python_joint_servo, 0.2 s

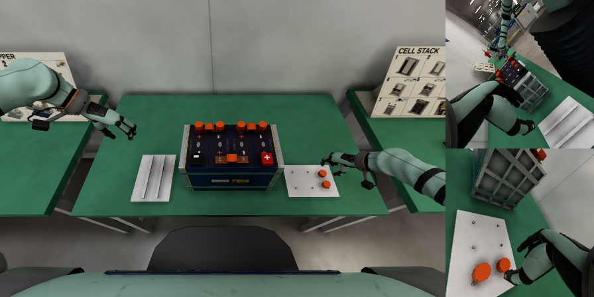R joints 12 71 -39 88 110 -36 -38, 399 -409 77, 0 1 -100, 77 64 0, 26, tips 12 12 104, 13 66 105, 6 36 62. L joints 55 85 -61 104 145 -71 -51, 404 293 282, 0 0 -100, -1 100 0, 38, tips 13 -14 104, 18 -65 105, 3 -65 105. Torso joints 328. Base. Head 0 54. Camera 89 -1 705, 54 0 -84, 0 -100 0
right.servo_j([0.212, 1.241, -0.674, 1.535, 1.919, -0.630, -0.667])
right.gripper.move(0.026)
right.move_thumb(0.012, 0.012, 0.104)
right.move_index(0.013, 0.066, 0.105)
right.move_middle(0.006, 0.036, 0.062)
left.servo_j([0.957, 1.478, -1.071, 1.816, 2.529, -1.240, -0.886])
left.gripper.move(0.038)
left.move_thumb(0.013, -0.014, 0.104)
left.move_index(0.018, -0.065, 0.105)
left.move_middle(0.003, -0.065, 0.105)
torso.move(0.328)
base.move(0.000, 0.000, 0.000)
head.move(-0.001, 0.950)

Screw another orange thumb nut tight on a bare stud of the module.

right.servo_j([0.214, 1.232, -0.678, 1.527, 1.905, -0.624, -0.667])
left.move_middle(0.003, -0.064, 0.105)
